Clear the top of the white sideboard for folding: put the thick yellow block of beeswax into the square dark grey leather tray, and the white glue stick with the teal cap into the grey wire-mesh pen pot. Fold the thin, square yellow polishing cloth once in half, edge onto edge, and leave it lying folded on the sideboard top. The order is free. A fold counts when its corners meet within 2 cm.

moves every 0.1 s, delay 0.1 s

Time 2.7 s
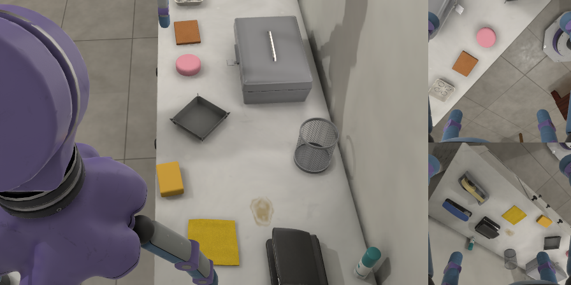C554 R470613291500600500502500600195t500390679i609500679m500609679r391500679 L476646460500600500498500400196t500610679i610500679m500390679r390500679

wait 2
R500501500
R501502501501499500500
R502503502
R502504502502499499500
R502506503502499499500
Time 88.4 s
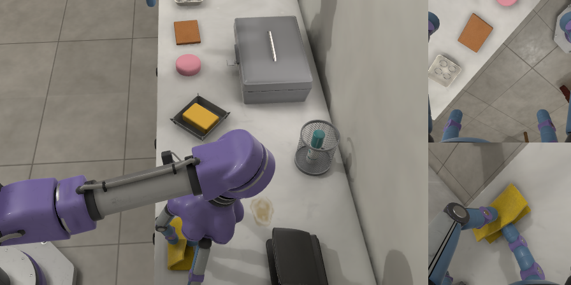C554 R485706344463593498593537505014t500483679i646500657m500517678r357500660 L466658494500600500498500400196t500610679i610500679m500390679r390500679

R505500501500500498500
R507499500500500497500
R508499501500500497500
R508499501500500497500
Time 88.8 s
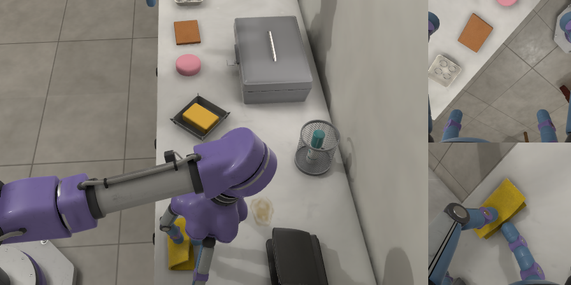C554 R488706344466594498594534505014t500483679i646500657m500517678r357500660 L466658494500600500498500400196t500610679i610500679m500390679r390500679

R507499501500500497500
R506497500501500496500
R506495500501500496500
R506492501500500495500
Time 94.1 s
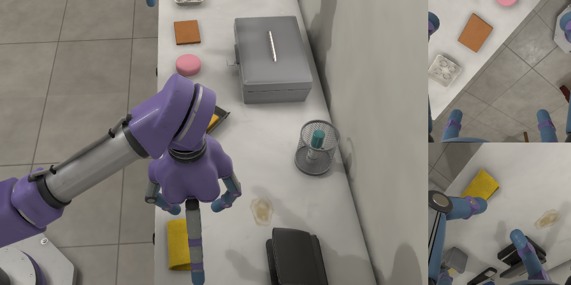C554 R490687352505600500600495505066t500457679i646500657m500543679r357500660 L466658494500600500498500400196t500610679i610500679m500390679r390500679

R476492508500500495500t500460500m500540500
R476492508500500495500t500460500m500540500
R475492508500500495500t500463499m500537499
R475493508501500495500t500477499m500524499
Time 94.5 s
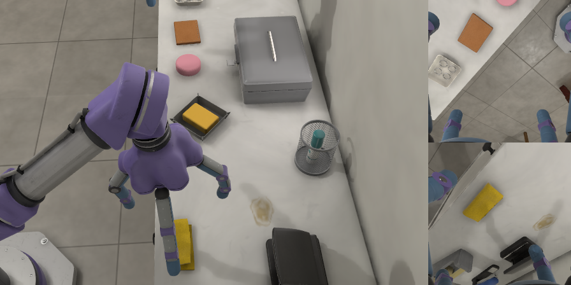C554 R481683355513599500599487505164t500408680i646500657m500592680r357500660 L466658494500600500498500400196t500610679i610500679m500390679r390500679

R476494507500500495500
R478496507500500496500t500496500
R481497507500500497500
R486498505500500498500
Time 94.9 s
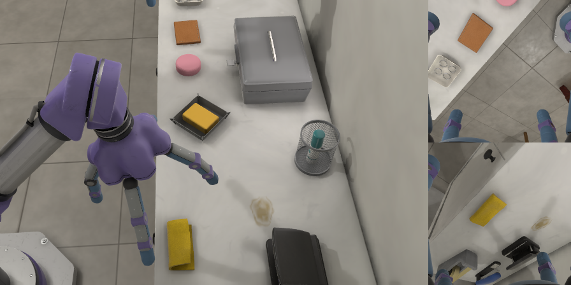C554 R471681358521598501598479505195t500390679i646500657m500610679r357500660 L466658494500600500498500400196t500610679i610500679m500390679r390500679

R492499503500500499500t500501500
R497500501500500499500
hold
hold
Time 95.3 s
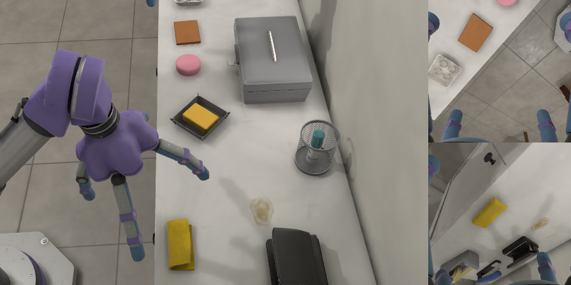C554 R468680359523597501597477505195t500391679i646500657m500610679r357500660 L466658494500600500498500400196t500610679i610500679m500390679r390500679

R500500500
hold
hold
hold
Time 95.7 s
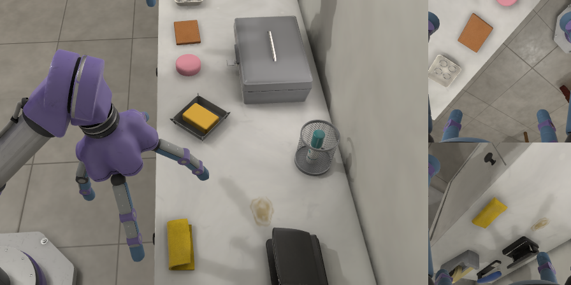C554 R468680359523597501597477505195t500391679i646500657m500610679r357500660 L466658494500600500498500400196t500610679i610500679m500390679r390500679

hold
hold
hold
hold
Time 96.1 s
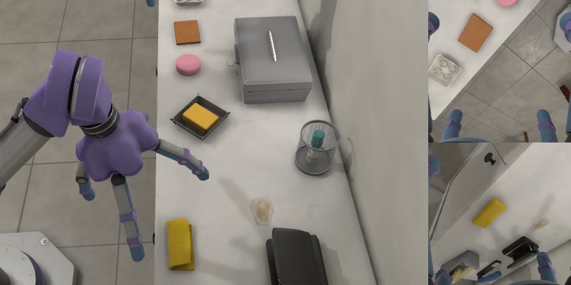C554 R468680359523597501597477505195t500391679i646500657m500610679r357500660 L466658494500600500498500400196t500610679i610500679m500390679r390500679

hold
hold
hold
hold
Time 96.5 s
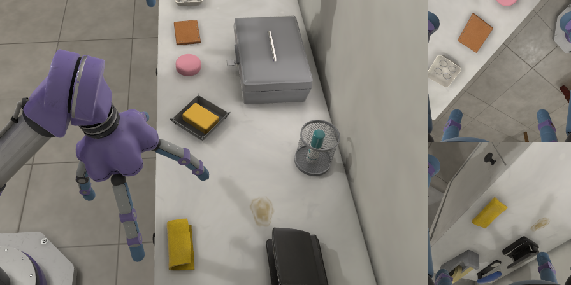C554 R468680359523597501597477505195t500391679i646500657m500610679r357500660 L466658494500600500498500400196t500610679i610500679m500390679r390500679

done
